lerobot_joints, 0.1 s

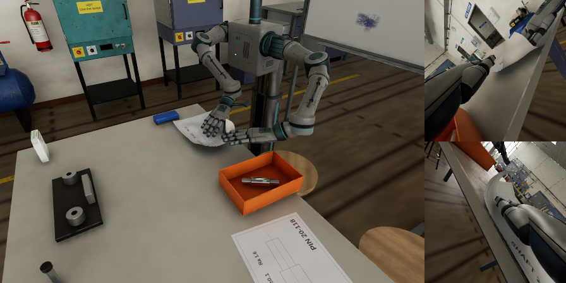R joints 93 -19 64 71 23 64 -108, 524 291 847, 31 6 -95, 83 47 30, 26, tips 55 104 74, 27 141 92, 5 150 97, -17 142 93, -40 120 81. L joints 102 75 57 54 9 -78 -74, 561 510 909, 27 -25 -93, -62 70 -36, 27, tips 55 -103 75, 27 -140 92, 4 -150 97, -17 -142 92, -40 -120 81. Torso joints 774. Camera 1102 1032 1492, -48 -65 -59, -80 60 -2
{"right_j1.pos": 93.5, "right_j2.pos": -18.8, "right_j3.pos": 64.4, "right_j4.pos": 70.9, "right_j5.pos": 22.7, "right_j6.pos": 64.1, "right_j7.pos": -108.2, "right_grip.pos": 28, "right_thumb_x.pos": 55.3, "right_thumb_y.pos": 103.7, "right_thumb_z.pos": 74.4, "right_index_x.pos": 26.6, "right_index_y.pos": 140.6, "right_index_z.pos": 91.9, "right_middle_x.pos": 4.8, "right_middle_y.pos": 149.7, "right_middle_z.pos": 96.9, "right_ring_x.pos": -17.4, "right_ring_y.pos": 141.8, "right_ring_z.pos": 92.5, "right_little_x.pos": -39.5, "right_little_y.pos": 120.1, "right_little_z.pos": 80.9, "left_j1.pos": 101.7, "left_j2.pos": 75.3, "left_j3.pos": 57.4, "left_j4.pos": 54.1, "left_j5.pos": 8.9, "left_j6.pos": -77.6, "left_j7.pos": -74.2, "left_grip.pos": 29, "left_thumb_x.pos": 55.4, "left_thumb_y.pos": -103.4, "left_thumb_z.pos": 74.8, "left_index_x.pos": 26.6, "left_index_y.pos": -140.0, "left_index_z.pos": 92.4, "left_middle_x.pos": 4.4, "left_middle_y.pos": -150.3, "left_middle_z.pos": 96.6, "left_ring_x.pos": -17.5, "left_ring_y.pos": -142.4, "left_ring_z.pos": 91.7, "left_little_x.pos": -39.5, "left_little_y.pos": -120.4, "left_little_z.pos": 81.0, "t1.pos": 773.8}

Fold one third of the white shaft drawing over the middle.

{"right_j1.pos": 93.2, "right_j2.pos": -19.2, "right_j3.pos": 63.6, "right_j4.pos": 70.5, "right_j5.pos": 22.6, "right_j6.pos": 63.6, "right_j7.pos": -107.4, "right_grip.pos": 28, "right_thumb_x.pos": 55.5, "right_thumb_y.pos": 103.6, "right_thumb_z.pos": 74.5, "right_index_x.pos": 26.5, "right_index_y.pos": 140.9, "right_index_z.pos": 91.8, "right_middle_x.pos": 4.8, "right_middle_y.pos": 149.1, "right_middle_z.pos": 97.7, "right_ring_x.pos": -17.6, "right_ring_y.pos": 141.5, "right_ring_z.pos": 92.9, "right_little_x.pos": -39.5, "right_little_y.pos": 120.0, "right_little_z.pos": 81.0, "left_j1.pos": 101.8, "left_j2.pos": 75.3, "left_j3.pos": 57.4, "left_j4.pos": 54.0, "left_j5.pos": 8.9, "left_j6.pos": -77.6, "left_j7.pos": -74.1, "left_grip.pos": 28, "left_thumb_x.pos": 55.2, "left_thumb_y.pos": -103.5, "left_thumb_z.pos": 74.8, "left_index_x.pos": 26.7, "left_index_y.pos": -139.9, "left_index_z.pos": 92.5, "left_middle_x.pos": 3.7, "left_middle_y.pos": -150.0, "left_middle_z.pos": 97.0, "left_ring_x.pos": -17.6, "left_ring_y.pos": -142.6, "left_ring_z.pos": 91.7, "left_little_x.pos": -39.5, "left_little_y.pos": -119.8, "left_little_z.pos": 81.4, "t1.pos": 772.8}
